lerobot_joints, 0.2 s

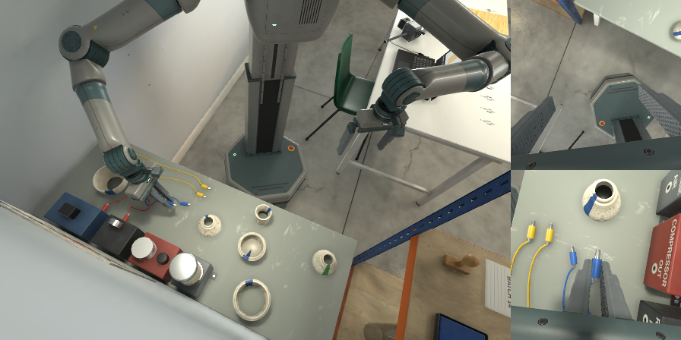R joints 24 70 -52 91 86 -51 -51, 499 -494 122, 17 29 -94, 87 -49 1, 13. L joints 74 41 -82 123 -101 95 -99, 493 168 337, 0 0 -100, 0 -100 0, 128. Torso joints 929. Base. Camera 913 -267 1034, -48 11 -87, 15 99 4
{"right_j1.pos": 24.1, "right_j2.pos": 70.4, "right_j3.pos": -52.0, "right_j4.pos": 91.4, "right_j5.pos": 85.9, "right_j6.pos": -51.1, "right_j7.pos": -50.8, "right_grip.pos": 10, "left_j1.pos": 74.3, "left_j2.pos": 41.0, "left_j3.pos": -81.7, "left_j4.pos": 122.9, "left_j5.pos": -101.1, "left_j6.pos": 94.6, "left_j7.pos": -99.4, "left_grip.pos": 100, "t1.pos": 929.0, "forward.pos": 0.0, "left.pos": 0.0, "turn_left.pos": 0.0}

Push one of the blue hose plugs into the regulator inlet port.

{"right_j1.pos": 22.4, "right_j2.pos": 72.6, "right_j3.pos": -52.9, "right_j4.pos": 93.4, "right_j5.pos": 79.1, "right_j6.pos": -44.4, "right_j7.pos": -25.7, "right_grip.pos": 0, "left_j1.pos": 74.3, "left_j2.pos": 41.0, "left_j3.pos": -81.7, "left_j4.pos": 122.9, "left_j5.pos": -101.1, "left_j6.pos": 94.6, "left_j7.pos": -99.5, "left_grip.pos": 100, "t1.pos": 929.3, "forward.pos": 0.0, "left.pos": 0.0, "turn_left.pos": 0.0}
